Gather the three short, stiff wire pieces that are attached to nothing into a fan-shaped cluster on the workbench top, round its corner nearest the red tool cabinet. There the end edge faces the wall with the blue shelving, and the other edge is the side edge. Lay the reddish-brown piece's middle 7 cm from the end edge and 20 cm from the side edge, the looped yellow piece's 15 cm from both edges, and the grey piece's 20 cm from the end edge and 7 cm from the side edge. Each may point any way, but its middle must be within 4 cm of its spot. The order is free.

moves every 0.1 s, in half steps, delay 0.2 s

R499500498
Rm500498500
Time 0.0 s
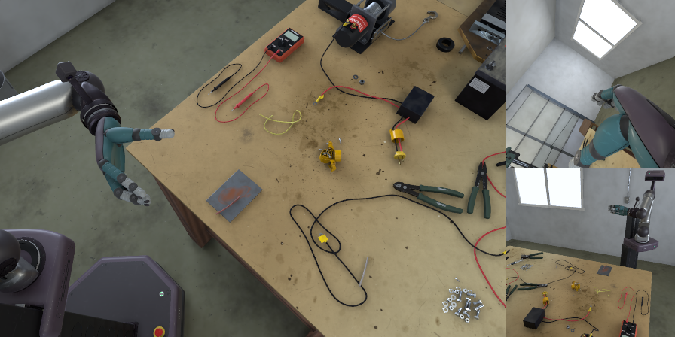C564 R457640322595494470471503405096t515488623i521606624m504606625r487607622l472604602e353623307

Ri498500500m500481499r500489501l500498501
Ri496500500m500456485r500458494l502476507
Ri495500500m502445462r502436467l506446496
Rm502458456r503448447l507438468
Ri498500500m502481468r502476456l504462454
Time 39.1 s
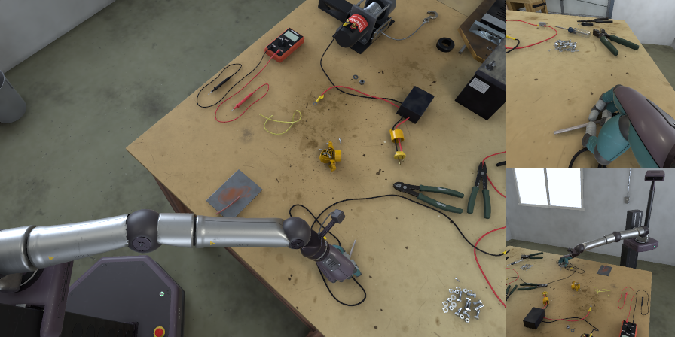C564 R563761307545585528555499416000t518538604i519555607m506544567r491540560l479540554e435707312

R498492496497464499500t499495502i499505501m500500503r499500502l500500502
R499494498497456497500i500501500m500500502r500500502l500500502
R499496498497452497500t500499500r500500502
R500498500496452495500r500500502l500500502
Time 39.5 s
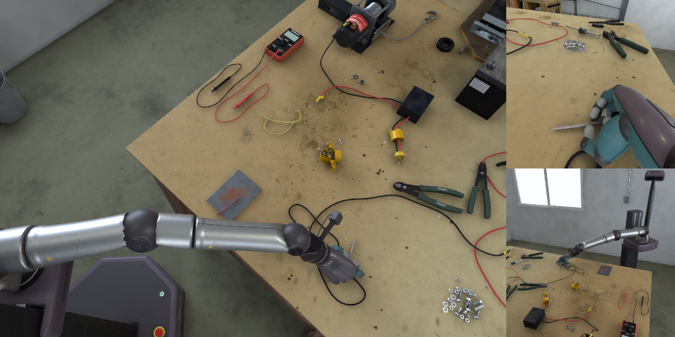C564 R563761307539585534568498427005t517532607i518562608m506543573r490540564l478539558e435702310

R499500498496454495500t500501500
R499502498497460497500
R498506496497474497500t499501500
hold
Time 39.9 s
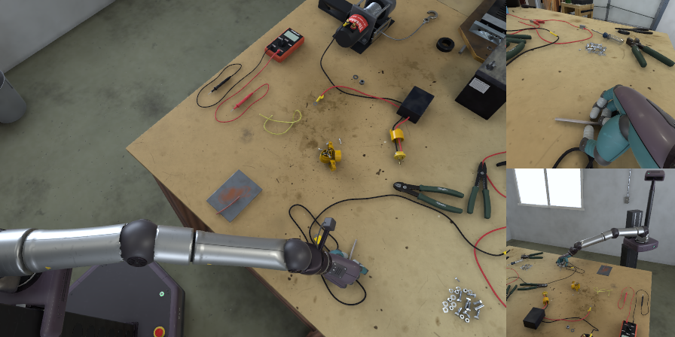C564 R564761308532585541583495444005t518532607i518561608m506543574r490540566l478539560e435701304

R497506497
R497506499500498500500
Rt498500500
Rt498504500i500495500
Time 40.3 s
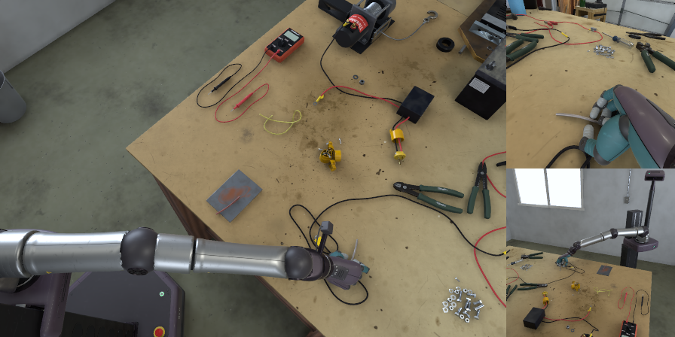C564 R564761308530585542587494451004t519533606i518561608m506543574r490540566l478539560e436704300

hold
Rt499504500i501495500
Ri501495500
R496506500i501495500
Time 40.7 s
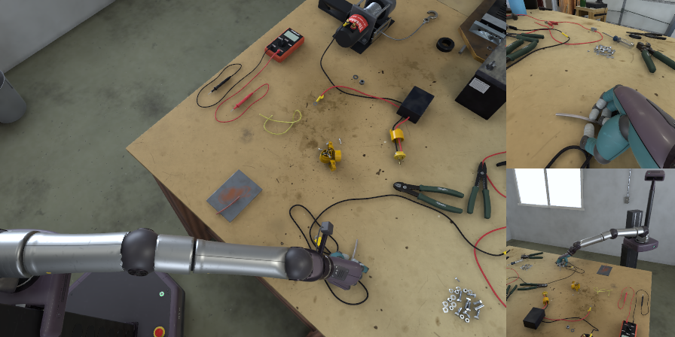C564 R564761307530585543587494451000t519536606i518557608m507543574r490540566l478539560e436704300

Rt499501500i500495500
Rt498502500i500495499
Rt499499500i500499499
Rt499504498i501495497m500500499r500501499l501500499
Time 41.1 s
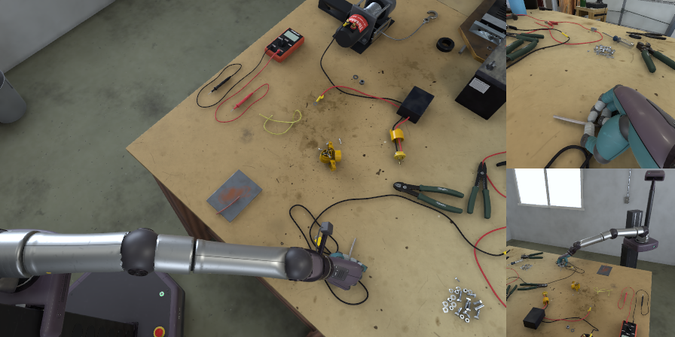C564 R564761307530585543587494451000t519537606i519552609m507543574r490540566l478539560e436704300

Rt500508496i502491494m500500497r500500497l501500497
Rt500511495i503489493
Rm500500497r500500497
Rt500511494m500500497r500500497l501500498
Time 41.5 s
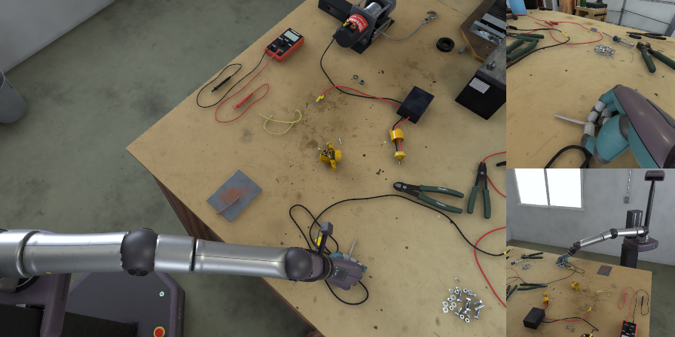C564 R564761307530585543587494451000t519537606i519552608m507543572r490540564l479539557e436704300

Rm500500497r500500497l501500498
Rm500500497r500500497l501500498
Rm500500497r500500497l500500498
hold
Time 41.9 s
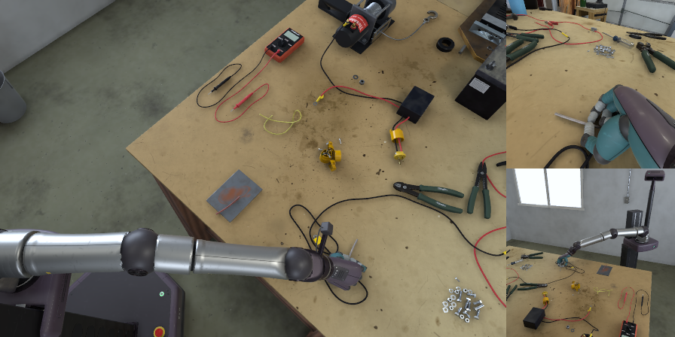C564 R564761307530585543587494451000t519537606i519552608m507544567r490540560l479539554e436704300

Rm500500497r500501497l500500498
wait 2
R496498502m500501498r499501499l500501499
R496490502
R496478502
R498466501t500508496i502491495r500502499l500501499
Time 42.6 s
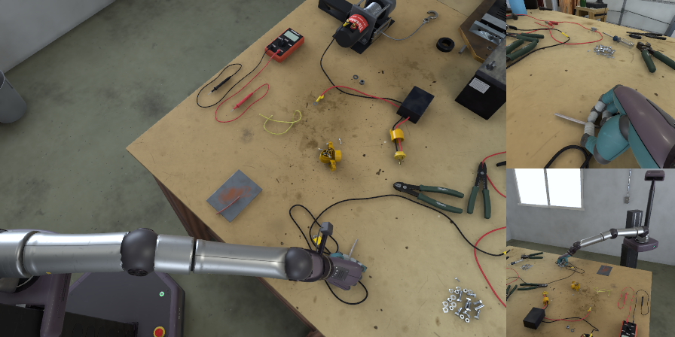C564 R564761307529586543587494451000t519537606i519552608m507544563r490541557l479540552e436703300

R497458499t499505498i501494497
R497456499l500501499
R496466500i501494496
R496480502
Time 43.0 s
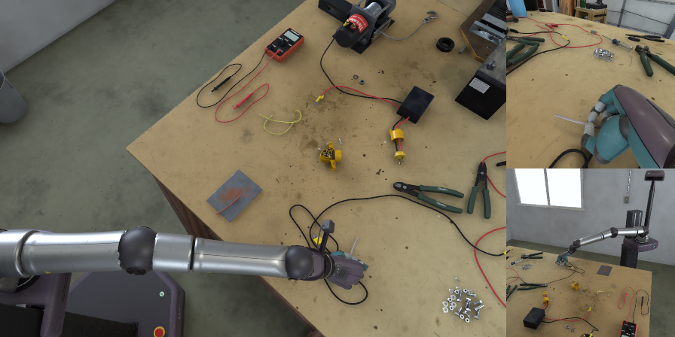C564 R564755307529585543587494451000t518537607i519552609m507545563r490543556l478541551e435700300

R496490502
hold
hold
hold
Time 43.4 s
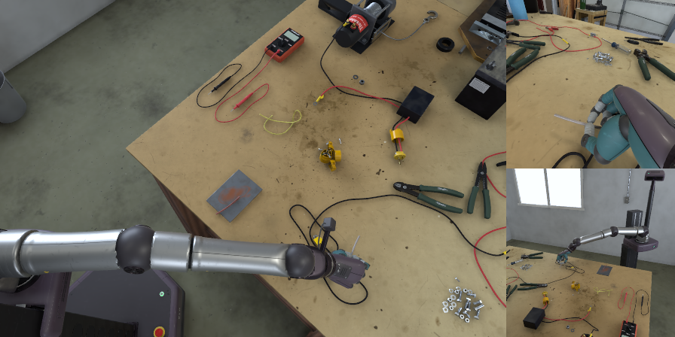C564 R564753307529586543587494451000t518537607i519552609m507545563r490543556l478542551e435699300

R489484505
R478470510
R458464523503500497500
R436468534505502496500
R411478547507504495500
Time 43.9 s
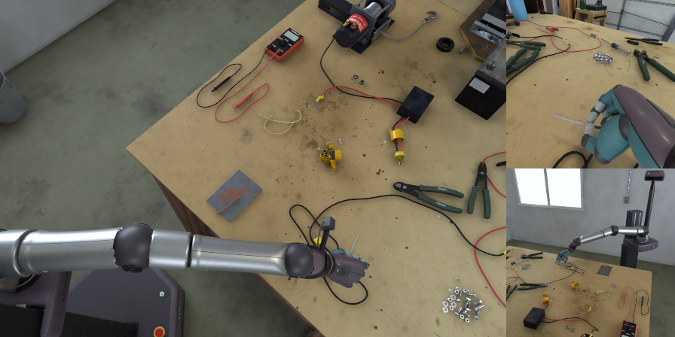C564 R562750308530585543587494451000t518537607i519552609m507545563r490543556l478542551e434690301

R388484559506504493500
R373490568508504492500
R363496572508504492500t500506496
R360500574508506494500t501507496i502493496
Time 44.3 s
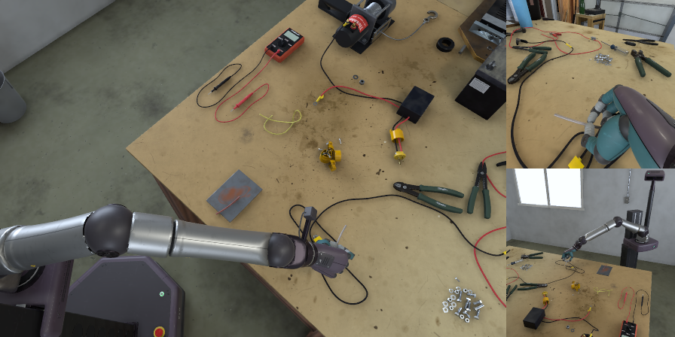C564 R549747315534583545586493449000t518537607i519552609m507545563r490543556l478542551e425667305

R360502574508506494500t501508495i502492495
R360502574509506496500t501509495i502491494
R362502573507506497500t501510494i500490493
R362502573t502511494i502489492
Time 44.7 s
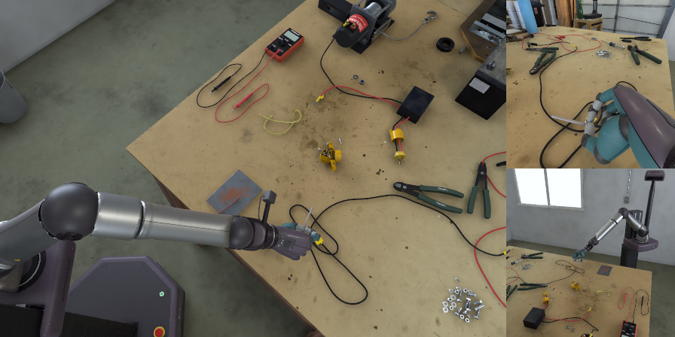C564 R527746327539579548584491446000t518537606i521551609m507545563r490543556l478542551e413652308

R363500572504506500500
R363500572503506503500
R363500572502506504500
R364502569499506507500
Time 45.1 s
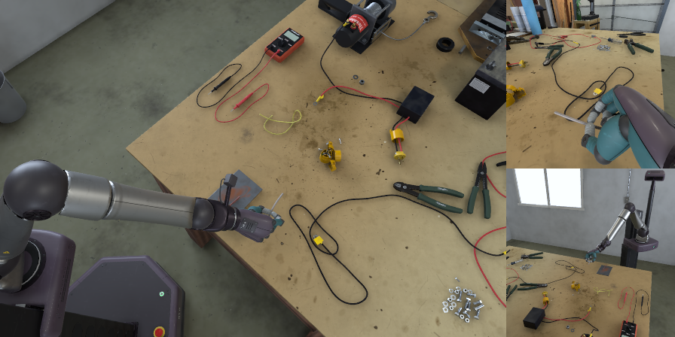C564 R505746339541577549582492443000t518537606i519551609m507545563r490543556l478542551e402643316

R364502569497508508500
R365500571496508511500e410468563
R365500571494506511500
R365500571495506513500
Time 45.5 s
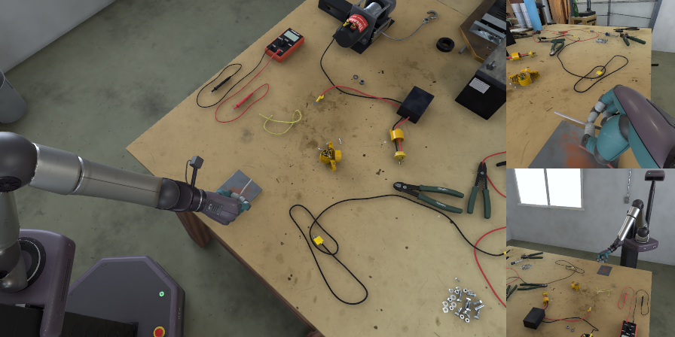C564 R483746350541578547580494440000t518537606i519551609m507545563r490543556l478542551e388637326

R365504571493506514500
R368510572493506514500
R370522571493506514500
R385538563494504511500
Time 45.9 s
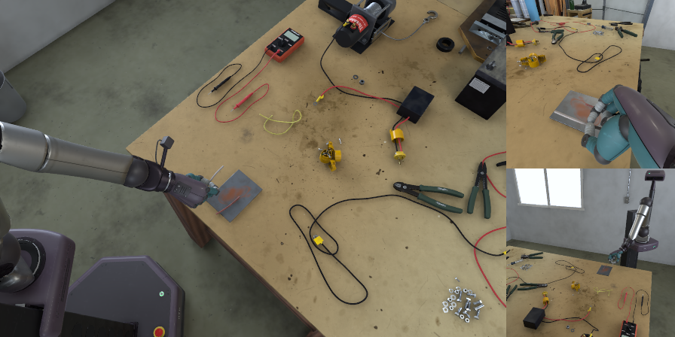C564 R464746359538582544578497438000t518537606i519551609m507545563r490543556l478542551e378634331

R407556551
R438562533
R465560520499500503500t502508496i502492495
R483546507t501505497i501495496
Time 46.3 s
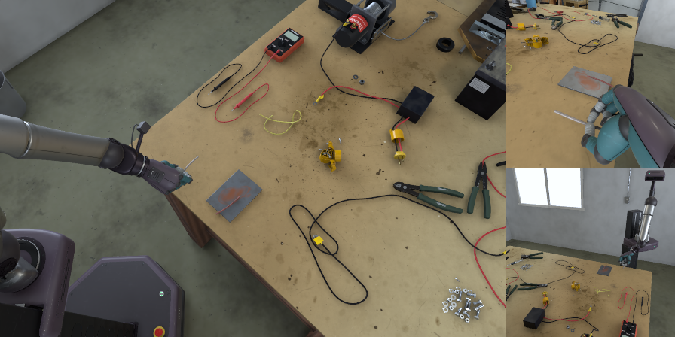C564 R444753370534585539577499436000t518537606i519551609m507545563r490543556l478542551e371635338

R494530501i501495497
Rt501503499i501498499
Rt500499500i500500501
Rt500498500i500502500
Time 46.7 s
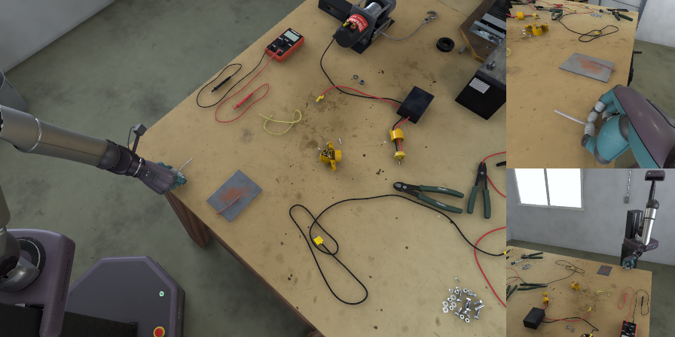C564 R441760372534586539577499436000t518537606i519551609m507545563r490543556l478542551e373638343

Rt500495500i499505500
Rt499490501i498513499m500499503r500499502l500499502
Rt500494501m500499507r500499504l500499503
Rt499498500i499507499m499499508r500497505l501498506
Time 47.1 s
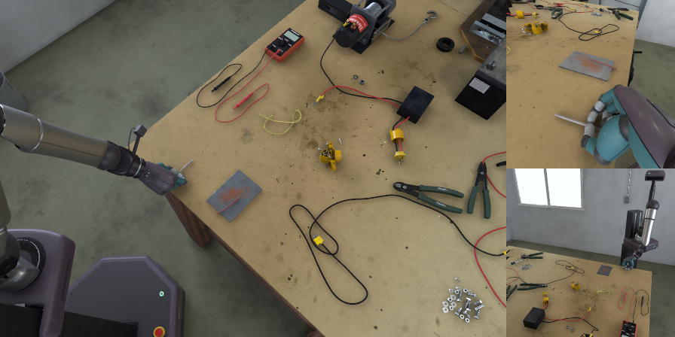C564 R441760372533586539577499436000t518535606i519553609m507545563r490543556l478542551e373638343

Rt500501499m499500506r500499506l501499504
Rm500500505l500500503
Rm500500502r500501504l500500502
Rm500500502r500500502
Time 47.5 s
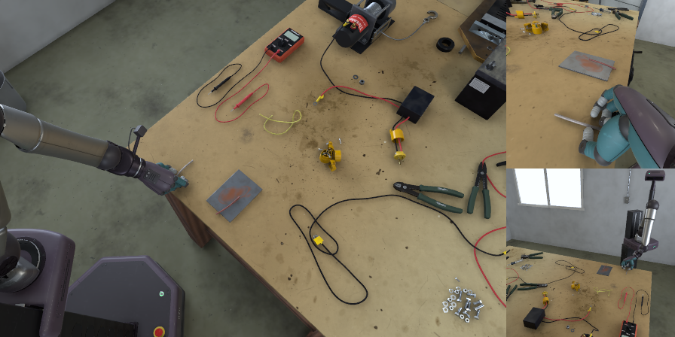C564 R441760372533586539577499436009t518530607i518564608m506543571r490540562l478540556e373638343

R503498497r500500502
Rl501500501
hold
hold
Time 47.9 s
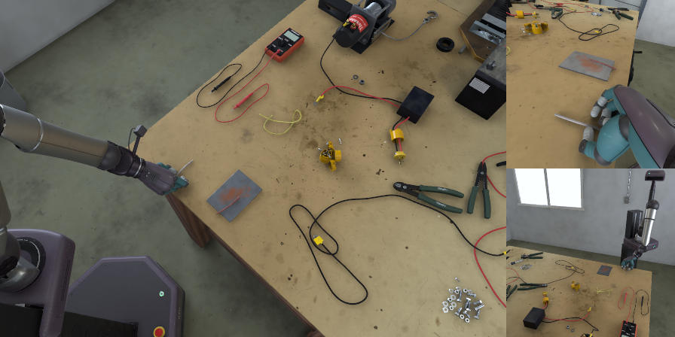C564 R441760372533586539577499436009t518530606i518564608m506543574r490541565l478540558e373638343

Rr500499501l500499501
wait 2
R498484496502502499500
R501468493503502497500
R508448483506504493500
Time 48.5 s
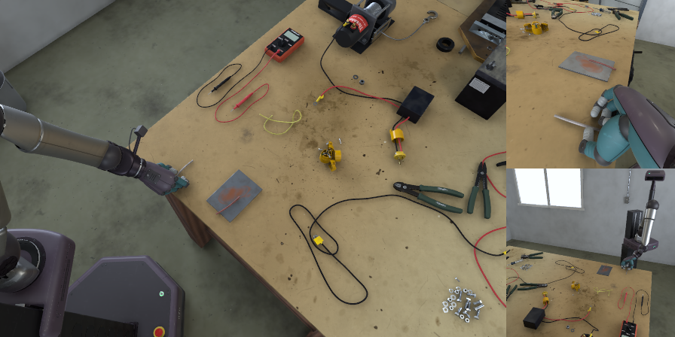C564 R441760372534586539576499436009t518530606i518564608m506543574r490540567l479539560e373638343

R521436467509508490500
R537438440512512486500
R552448419512514486500
R564468401508516492500
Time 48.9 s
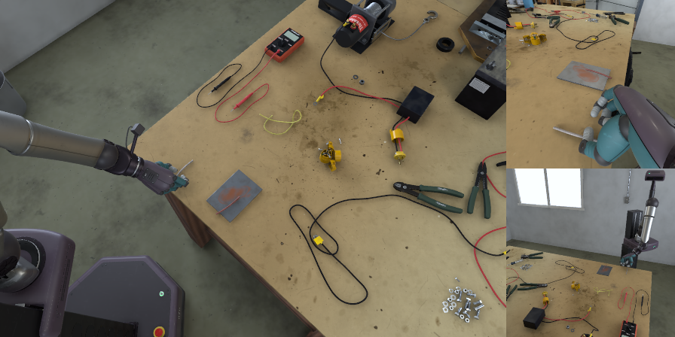C564 R444751368539582541574499433009t518530606i518564608m506543574r490540566l479539560e370633336

R569482392502516499500
R572496388496516506500e529498472
R569506392492516512500e535504480
R562518406490514513500e540512491
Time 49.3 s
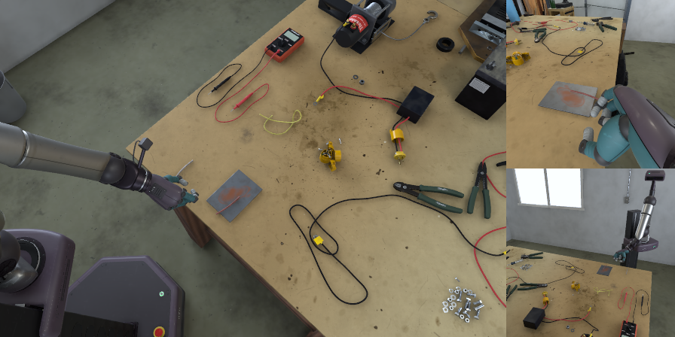C564 R455747351544581539568499427009t518530606i518564608m506543574r490540566l479539560e372632331

R549526422490512513500e541516504
R532534449
R518534471
R509526485
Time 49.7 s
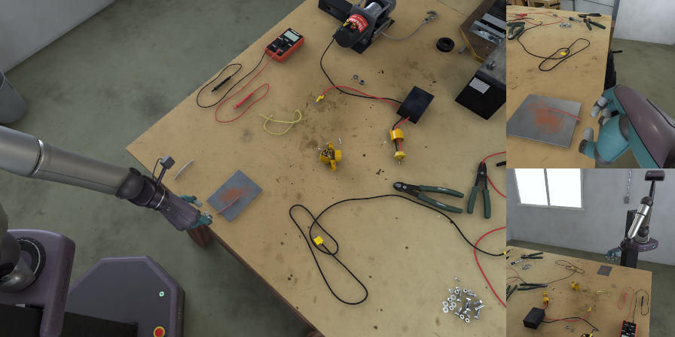C564 R464751338541585533563500422009t518530606i518564608m506543574r490540566l479539560e379634330

hold
hold
hold
hold
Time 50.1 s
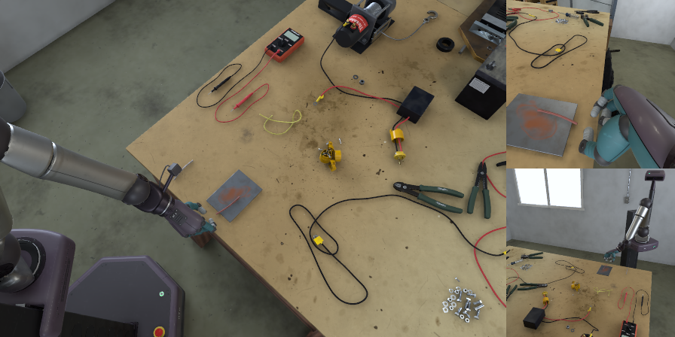C564 R465754337541586532562499422009t518530606i518564608m506543574r490540566l479539560e381636332

R509498507
R524500516
R543500529
R556502539
R562508543
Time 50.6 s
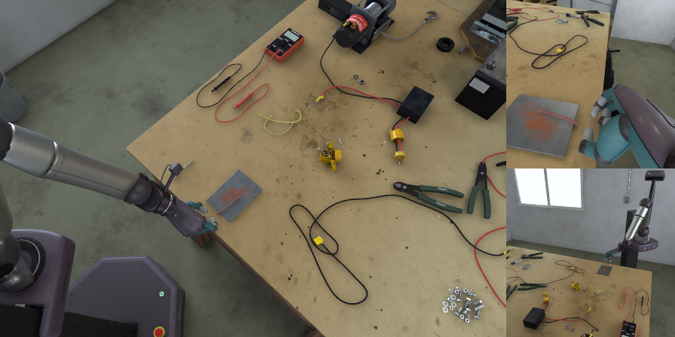C564 R467754338541586532562499422009t518530606i518564608m506543574r490540566l479539560e383637334

R559514542
R546524530
R528528519
R512526508
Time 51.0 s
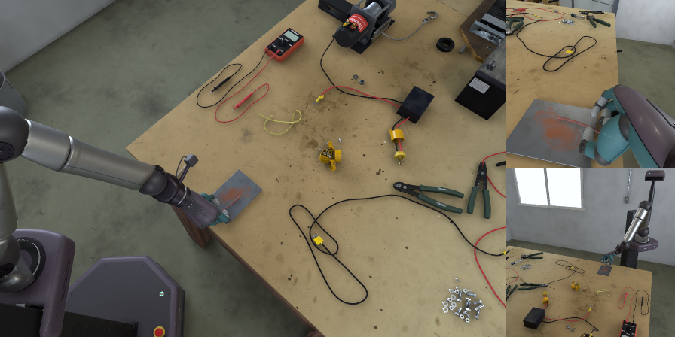C564 R476755344541586532562499422009t518530606i518564608m506543574r490540566l479539560e387641337

R503518503
R500510500
hold
hold
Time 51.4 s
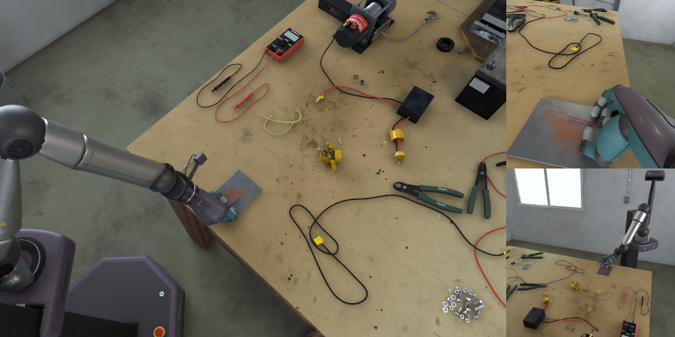C564 R480760347541586532562499422009t518530606i518564608m506543574r490540566l479539560e391645340

Rt500505500i501495500
hold
hold
R499502498i500495500
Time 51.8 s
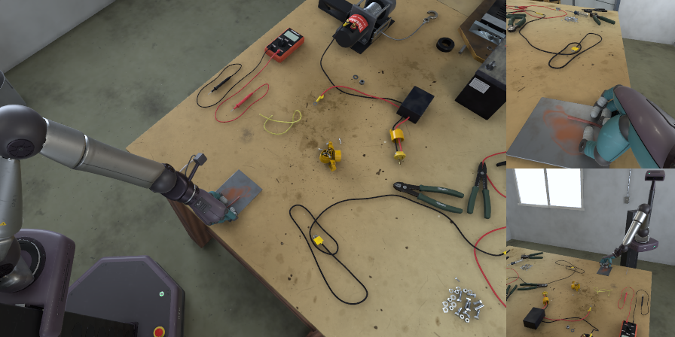C564 R480760347541586532562499422006t518532606i518562608m506543574r490540566l479539560e391645340

hold
Rt499501501i500496501
Rt499502501i500496501
Rt499503500i500496500
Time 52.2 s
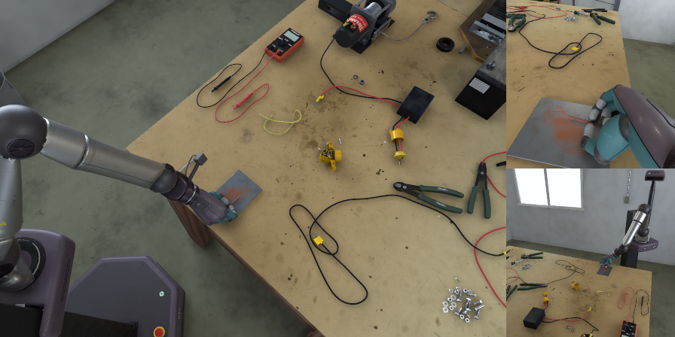C564 R480760347541586532562499422000t518535606i519557607m506543574r490540566l479539560e391645340

Rt499503500i500496500
Rt499503500
Rt499500500i500500501
Rt500502498i501497498r500500499
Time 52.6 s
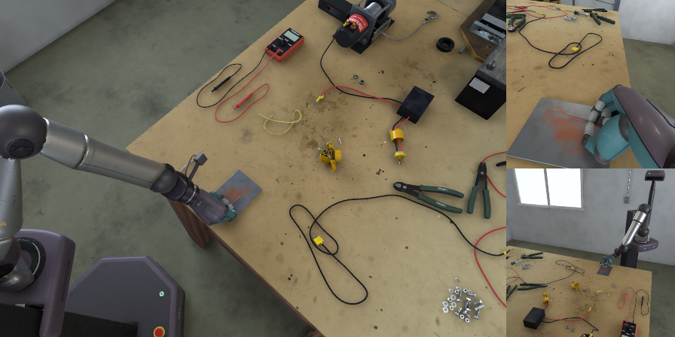C564 R480760347541586532562499422000t518538606i519553608m506543574r490540566l479539560e391645340

Rt500506496i501493495m500500497r500500497l501501498
Rt501510494i502490493
Rm500500497r500500497l501500497
Ri502490494m500500497r500500497l500500497
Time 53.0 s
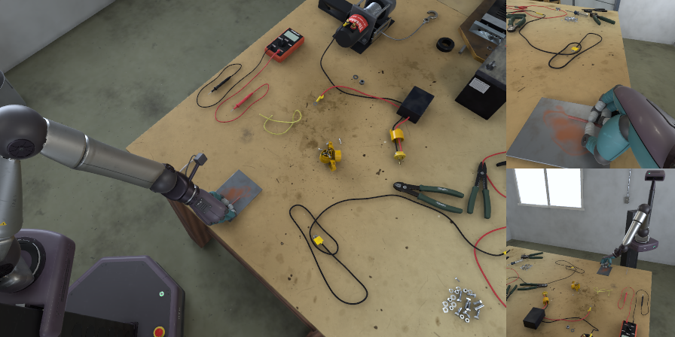C564 R480760347541586532562499422000t518537606i519553608m506543571r490540564l479539558e391645340

R497494499m500500497r500500497
R497486499m500500497r500500497l500500498
R497476499t500509496i501492495m500500497r500500497l501501498
R499466498t500506498i500495497m500500497l501501498
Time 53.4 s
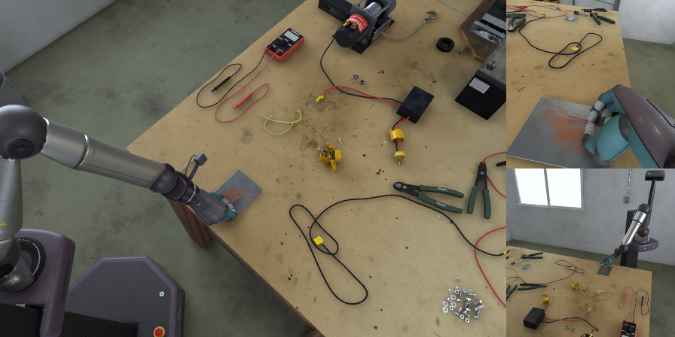C564 R480759347541586532562499422000t518537606i520552608m506543568r490540561l479539555e390645340

R499460498t500504498i500496497m500500497r500501497l500501498
R499458498m500500497l500500498
R497466499m500501498l500501498
R497480499r499501499l500501499
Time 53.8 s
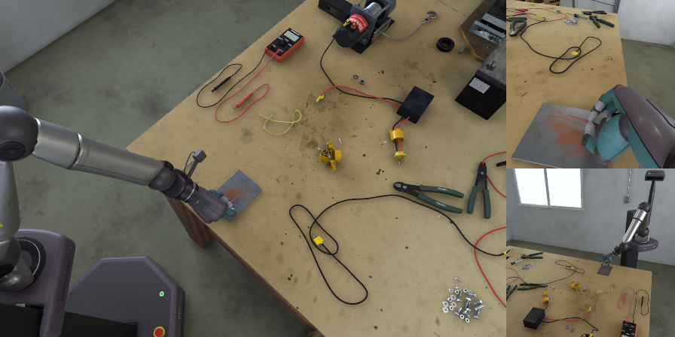C564 R480754347541586532562499422000t518538606i519552608m506543564r490540558l479540552e388641337

hold
hold
Rm500501499r500502499
hold
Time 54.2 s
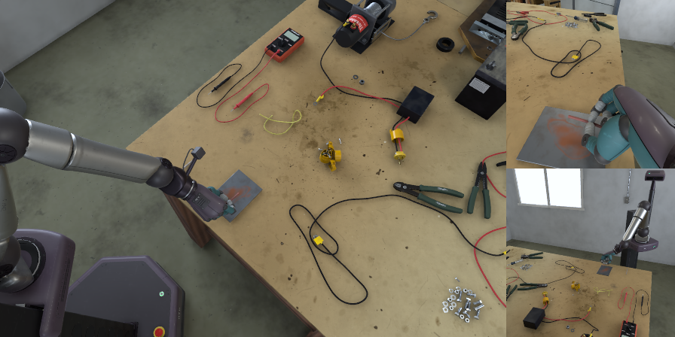C564 R480751347541586532562499422000t518537606i519552608m506544563r490542557l478541551e387640335

R498496501
R495488509502498499500
R489478520502494499500
R477474543505488496500
R466476567508482492500
R455484592511474491500
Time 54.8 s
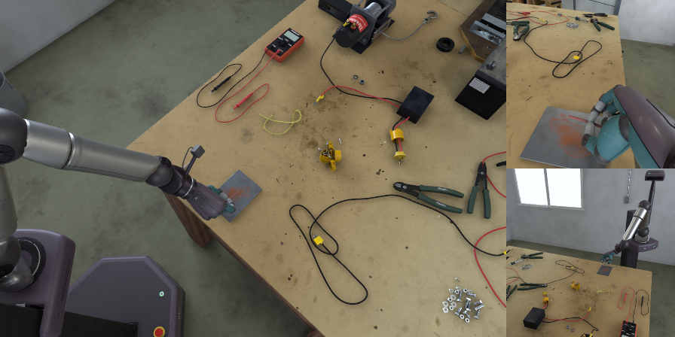C564 R479750348540585533563500423000t518537606i519552608m506545562r490543556l478542551e386639335

R446488608512466488500
R442494619512462488500
R440496624512458486500
R439498626508456488500
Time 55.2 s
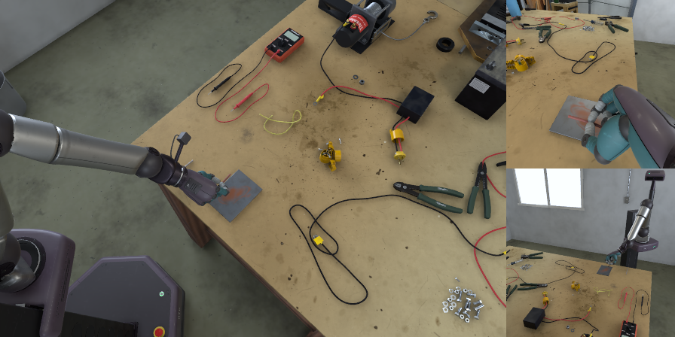C564 R472747364539581543574500433000t518537606i519552608m506545562r490543556l478542551e380637337

R437498627503456492500
R437498627498456494500
R437498627495456498500i501496498
R439500626490456502500
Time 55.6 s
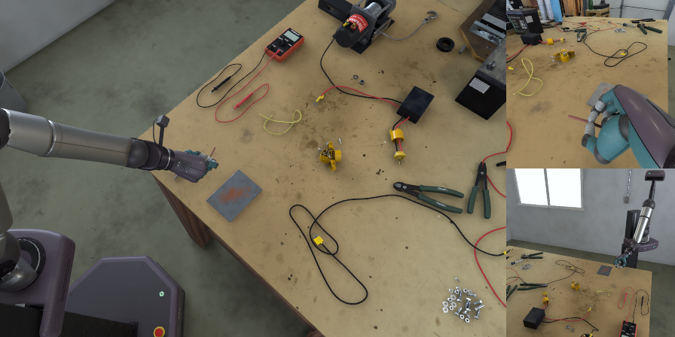C564 R462746384532577554588497452000t518537606i519552608m506545562r490543556l478542551e378638339

R439504626487456506500e481512532
R440514624484458509500e480520544
R444526618484462509500t501505497i501495497
R453542599488470507500
